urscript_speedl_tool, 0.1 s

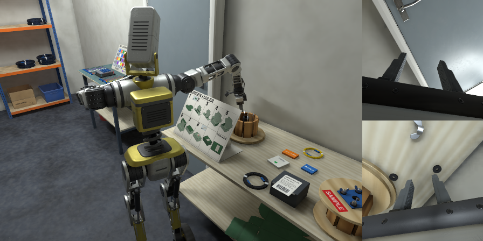R 401 754 1600, 21 98 -4, 19 -1 98, 37. L -157 450 1582, 58 0 82, -67 -57 47, 62. Base. Camera 1620, -1 46 89, 100 2 0

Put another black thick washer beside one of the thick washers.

speedl(in_tool([0.004, -0.019, -0.013, 0.16, 0.03, 0.59]), a=5) # right
rq_move(181) # right
speedl(in_tool([0.000, 0.000, 0.000, 0.00, 0.00, 0.00]), a=5) # left
rq_move(110) # left
set_base([0.000, 0.000, 0.00])
